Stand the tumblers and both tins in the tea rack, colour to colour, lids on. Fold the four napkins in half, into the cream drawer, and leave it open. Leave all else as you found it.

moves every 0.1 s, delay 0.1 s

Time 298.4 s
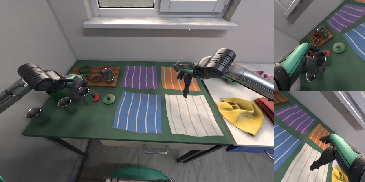C549 R555592339500600500505500600096t515488623i521606624m504606625r487607622l472604602e617556257 L435598333500600500495500400051t515486624i524420625m506421625r490458556l478458551e381567243

B534492499
B528494499
B520496499
B511498499
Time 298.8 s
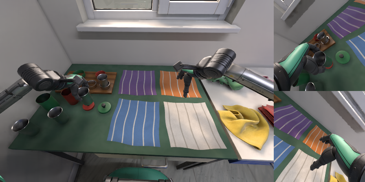C549 R554593339500600500505500600096t515488623i521606624m504606625r487607622l472604602e617556258 L435598333500600500495500400051t515486624i524420625m506421625r490458556l478458551e381567243

hold
hold
hold
hold
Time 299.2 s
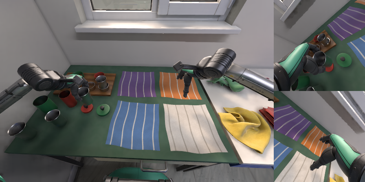C549 R555592339500600500505500600096t515488623i521606624m504606625r487607622l472604602e617556258 L435598333500600500495500400051t515486624i524420625m506421625r490458556l478458551e381567243

hold
hold
hold
L500499500
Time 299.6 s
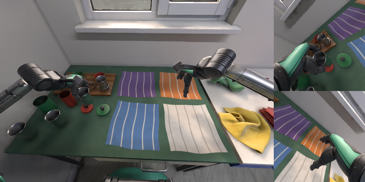C549 R555592339500600500505500600096t515488623i521606624m504606625r487607622l472604602e617556258 L435598333500600500495500400051t515486624i524420625m506421625r490458556l478458551e381567243

L498500506t502485498i498508499r500499500
L497501513
L494501521
L492500527
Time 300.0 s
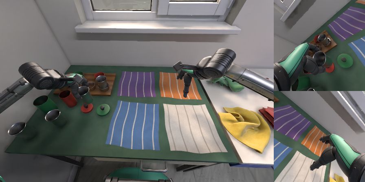C549 R555592339500600500505500600096t515488623i521606624m504606625r487607622l472604602e617556258 L434598335500600500495500400051t516486624i523420625m506421625r490457556l478458551e382568245

L489500534
L488499540
L486498544
L486498545t500485498m501506499
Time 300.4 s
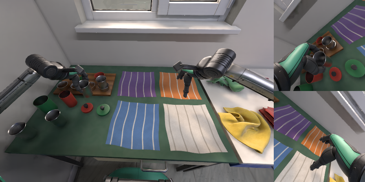C549 R555592339500600500505500600096t515488623i521606624m504606625r487607622l472604602e617556258 L430598348500600499495499400051t516486624i523420625m506421625r490457556l478458551e386571254

L488500543
L490502538
L492505529
L494507519
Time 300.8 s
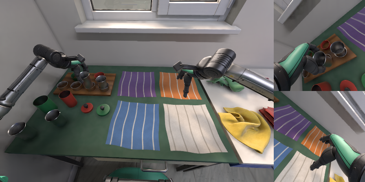C549 R555592339500600500505500600096t515488623i521606624m504606625r487607622l472604602e617556258 L425599365500600499495499400051t515486624i523420625m507421625r490457556l478458551e393573265

L497508509501499500500
L498508502
hold
hold
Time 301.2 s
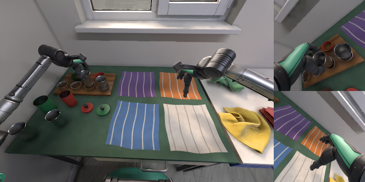C549 R555592339500600500505500600096t515488623i521606624m504606625r487607622l472604602e617556258 L424602371500600500496500400051t515486624i523420625m507421625r490457556l478458551e396573268

hold
hold
L500504500
L500509499
L499514499t499485498i500508499
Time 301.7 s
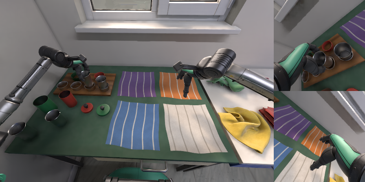C549 R555592339500600500505500600096t515488623i521606624m504606625r487607622l472604602e617556258 L424603371500600500496500400051t515486624i523420625m507421625r490457556l478458551e396574268

L499515500
L500512500
L500509499
hold
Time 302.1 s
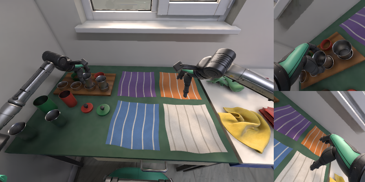C549 R555592339500600500505500600096t515488623i521606624m504606625r487607622l472604602e617556258 L424608371500600500496500400049t513485624i524420625m507422625r490457556l478458551e396575267

L499502500t503486498
hold
hold
L500502500
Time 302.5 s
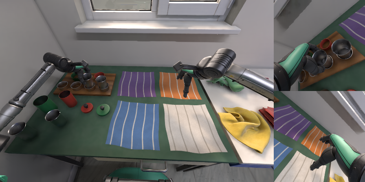C549 R555592339500600500505500600096t515488623i521606624m504606625r487607622l472604602e617556258 L423609370500600500496500400048t514485624i524420625m507423625r490457556l478458551e396575267

L500503500
L500504499
L500504499
L500504499
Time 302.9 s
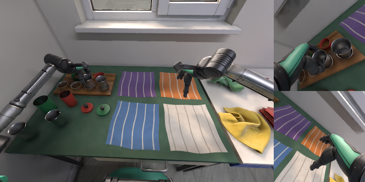C549 R555592339500600500505500600096t515488623i521606624m504606625r487607622l472604602e617556258 L423610370500600500496500400048t514484624i524420625m507423625r490457556l478458551e397576266

L500505499
L500504498
hold
Lt503487498i499509499m499504499
